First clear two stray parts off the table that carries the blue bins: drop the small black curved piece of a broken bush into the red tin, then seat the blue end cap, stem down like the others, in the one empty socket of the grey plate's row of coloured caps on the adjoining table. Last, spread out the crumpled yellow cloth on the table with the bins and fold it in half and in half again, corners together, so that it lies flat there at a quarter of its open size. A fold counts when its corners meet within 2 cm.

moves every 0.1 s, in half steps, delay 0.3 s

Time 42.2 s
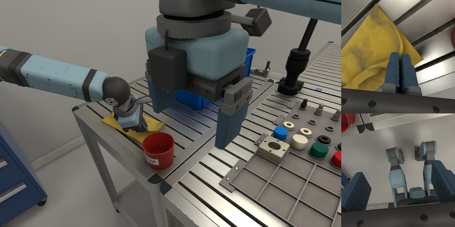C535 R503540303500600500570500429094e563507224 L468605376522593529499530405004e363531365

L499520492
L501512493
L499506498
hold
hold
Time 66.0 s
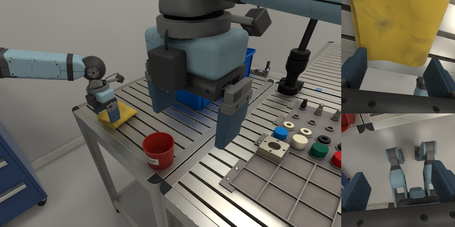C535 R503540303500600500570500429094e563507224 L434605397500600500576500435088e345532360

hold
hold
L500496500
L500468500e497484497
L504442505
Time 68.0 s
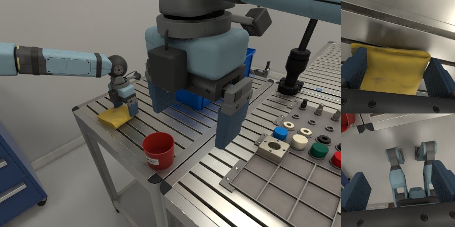C535 R503540303500600500570500429094e563508224 L447609413500600500576500435088e365533365

L484434483
L470444467
L456458456e438480484
L448464449
L446466443
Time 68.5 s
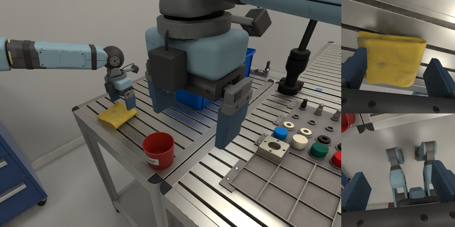C535 R503540303500600500570500429094e563508224 L445598410500600500576500435088e357529364

L446466443
L446468443
L449470446
L470480467
hold
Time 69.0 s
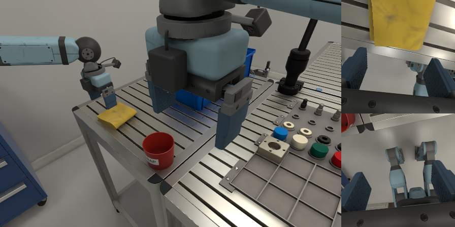C535 R503540303500600500570500429094e563507224 L432588397500600501576500435088e341527358

L500502500
hold
hold
hold
hold
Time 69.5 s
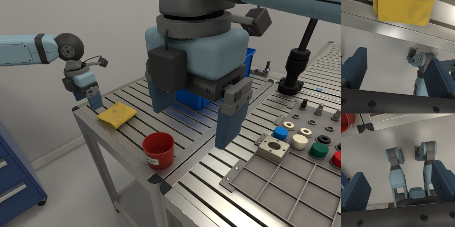C535 R503540303500600500570500429094e563507224 L425584390500600500576500435088e332528354

hold
hold
hold
hold
hold
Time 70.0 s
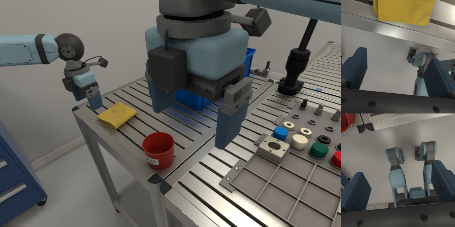C535 R503540303500600500570500429094e563507224 L425584390500600500576500435088e332528354

hold
hold
hold
hold
hold
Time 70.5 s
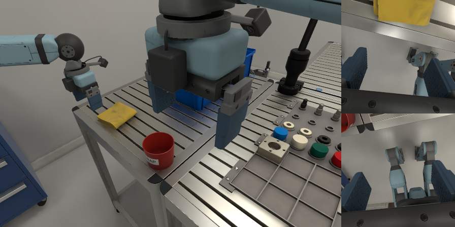C535 R503540303500600500570500429094e563507224 L425584390500600500576500435088e332528354

hold
hold
hold
hold
hold
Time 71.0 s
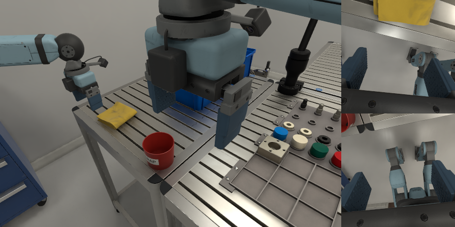C535 R503540303500600500570500429094e563507224 L425584390500600500576500435088e332528354

done
